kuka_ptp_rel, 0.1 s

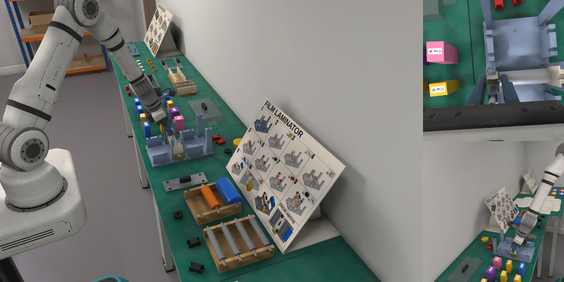R joints -34 40 114 -57 17 -86, 544 264 71, 38 -4 -93, -10 -99 0, 28. Torso joints 537. Base. Camera 205 -889 789, 35 76 -55, 90 -43 -3

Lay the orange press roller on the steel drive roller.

PTP_REL {A1 -0.04, A2 -0.48, A3 -0.01, A4 1.36, A5 0.29, A6 -1.38}
GRIP(33.6)
